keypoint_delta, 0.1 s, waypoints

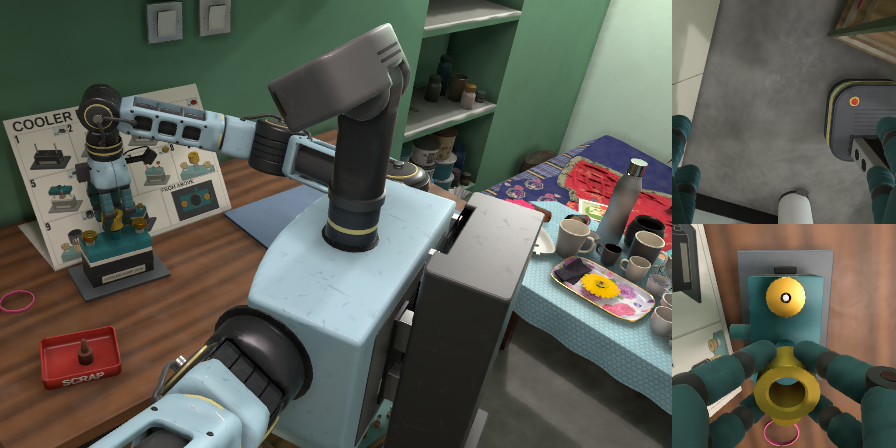R -349 674 985, 0 100 1, 60 0 -80, 10, tips 19 -12 130, 19 14 130, -19 18 130, -19 -16 131. L -400 590 312, 0 100 0, 44 0 90, 112, tips 19 66 131, 19 -66 131, -19 -66 131, -19 66 131. Base. Camera 811, 6 55 84, 99 -11 0

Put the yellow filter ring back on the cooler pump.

R500500500506500493495500509t499505498i501493497m501486494r501512495 L501499501499501500499501500 B500500500
